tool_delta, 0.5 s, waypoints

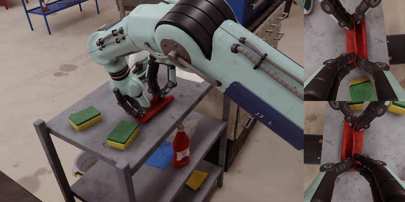R -17 543 847, -18 95 -25, -81 0 58, 0, tips 0 -10 177, 15 6 179, -15 5 178. L -89 545 747, 18 95 25, 81 0 -59, 0, tips 0 11 177, 15 -5 179, -15 -5 179. Camera 1478, -5 56 83, 100 8 0

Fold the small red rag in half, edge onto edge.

R500500500500500500577t500457500i500541499m500544500 L500500500500500500555t500531499i500468499m500465499
